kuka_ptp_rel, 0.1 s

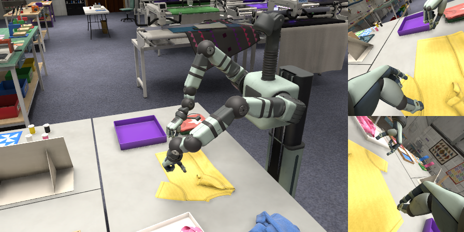R joints 137 -1 7 119 -14 25 -21, 517 -89 113, 13 10 -99, 90 41 16, 0, tips 12 32 105, 14 44 106, 5 36 62, -8 34 55. L joints 110 6 -9 54 -53 -44 -6, 579 153 106, -43 -6 -90, -64 72 26, 42, tips 13 0 105, 13 -74 107, 5 -36 62, -8 -34 56. Torso joints 709. Base. Camera 896 1185 893, -26 -86 -44, -95 30 -3

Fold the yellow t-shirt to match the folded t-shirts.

R: PTP_REL {A1 -1.03, A2 -0.04, A3 -0.50, A4 -2.06, A5 1.94, A6 -1.52, A7 2.84}
R: SET_thumb({thumb_x 0.2, thumb_y 3.0, thumb_z -0.2})
R: SET_index({index_x 1.0, index_y -4.4, index_z -0.8})
L: PTP_REL {A1 0.67, A2 -1.64, A3 -1.78, A4 2.10, A5 2.03, A6 4.94, A7 -0.95}
L: GRIP(36.5)
L: SET_thumb({thumb_x 0.0, thumb_y -2.6, thumb_z -0.1})
L: SET_index({index_x 0.0, index_y 3.9, index_z 0.5})
